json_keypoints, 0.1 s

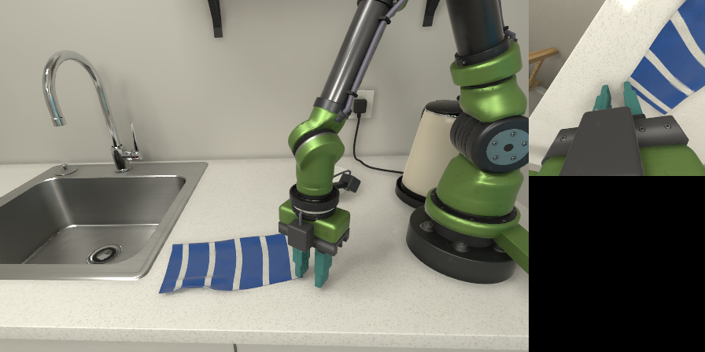R 273 80 21, 0 0 -100, 81 -58 0, 26. Camera 314 435 373, 7 -89 -44, -100 -5 -5
{"arm": {"points": [273.1, 79.3, 140.9, 254.2, 93.1, 21.0, 291.6, 66.3, 20.8]}}

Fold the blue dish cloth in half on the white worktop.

{"arm": {"points": [271.4, 87.3, 174.9, 236.4, 112.6, 55.0, 306.3, 62.5, 54.8]}}
